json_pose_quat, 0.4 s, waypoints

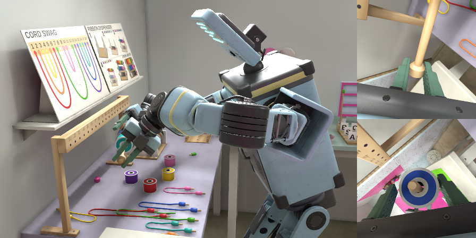R 543 68 291, 52 79 -33, -51 -3 -86, 74. L 541 241 279, 67 0 -74, -74 -3 -67, 24. Base. Camera 432 1195 685, -7 -96 -29, -100 7 -2
{"right": {"position": [0.543, 0.068, 0.291], "rotation": [0.576, -0.716, 0.392, -0.044], "gripper": 0.074}, "left": {"position": [0.541, 0.241, 0.279], "rotation": [0.251, -0.670, 0.650, -0.256], "gripper": 0.024}, "base": [0.000, 0.000, 0.000]}

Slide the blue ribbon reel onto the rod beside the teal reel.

{"right": {"position": [0.541, 0.042, 0.292], "rotation": [0.577, -0.715, 0.392, -0.044]}, "left": {"rotation": [0.251, -0.670, 0.650, -0.257], "gripper": 0.000}}
